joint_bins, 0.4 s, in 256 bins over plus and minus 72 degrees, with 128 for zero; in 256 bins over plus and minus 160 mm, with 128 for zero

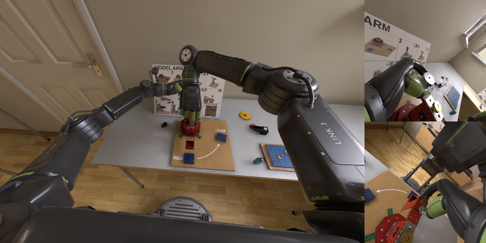R joints 95 4 -94 60 127 -112 -125, 434 -9 1016, -2 2 -100, -99 -12 2, 22, tips 14 28 124, 24 63 125, 7 65 126, -10 40 66, -21 39 60. L joints 64 28 -66 65 139 -41 3, 594 -6 1020, -33 -91 -24, -94 34 0, 32, tips 15 -23 124, 23 -69 125, 6 -70 125, -10 -43 56, -22 -42 51. Torso joints 431. Base. Head 5 50. Camera 100 8 1395, 63 5 -77, 8 -100 0

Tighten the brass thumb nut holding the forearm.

127 147 129 147 138 161 178 0 129 150 121 126 117 124 127 117 124 128 128 125 128 129 125 128 128 128 128 128 128 128 46 128 128 128 128 128 128 128 128 128 128 128 128 128 128 128 129 128 128 128 128 128
